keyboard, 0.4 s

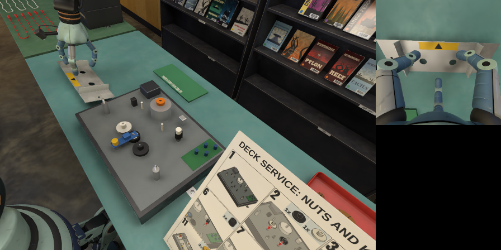R -373 422 643, -14 98 -12, -20 9 98, 80, tips 0 -48 146, 42 24 146, -42 24 146. Base. Camera 1295, 5 75 66, 100 -6 0

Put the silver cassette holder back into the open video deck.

> a1 f7 s1 k3 e15 l1
